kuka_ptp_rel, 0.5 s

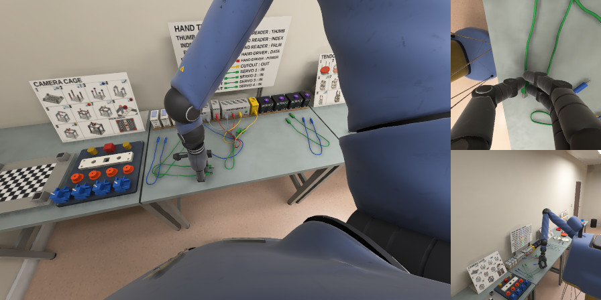R joints 124 5 -129 137 -45 0 -144, 468 12 38, 5 -1 -100, 99 -11 5, 0, tips 0 -12 175, 15 4 178, -15 11 178. Torso joints 606. Base. Head -12 52. Camera 129 -18 614, 60 -13 -79, -21 -98 0

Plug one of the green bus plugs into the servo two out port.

PTP_REL {A1 0.21, A2 -3.61, A3 0.01, A4 2.57, A5 -2.33, A6 -7.67, A7 5.24}
SET_thumb({thumb_x 0.0, thumb_y -7.5, thumb_z 3.1})
SET_index({index_x 0.0, index_y 12.9, index_z 3.1})
SET_middle({middle_x 0.0, middle_y 7.9, middle_z 2.4})
